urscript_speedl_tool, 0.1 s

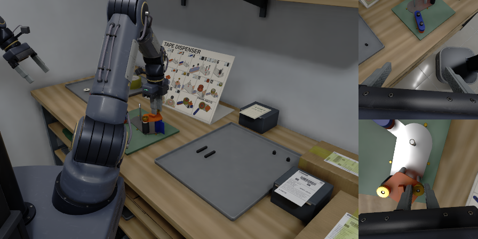R -90 520 1045, 0 100 0, 55 0 84, 24. L -548 382 1079, 57 82 -4, -7 0 -100, 110. Base. Camera 607, 0 47 88, 100 0 0

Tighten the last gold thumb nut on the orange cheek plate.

speedl(in_tool([-0.001, 0.000, 0.004, 0.00, 0.00, 1.00]), a=5) # right
rq_move(228) # right
speedl(in_tool([0.000, 0.000, 0.000, 0.00, 0.00, 0.00]), a=5) # left
rq_move(0) # left
set_base([0.000, 0.000, 0.00])
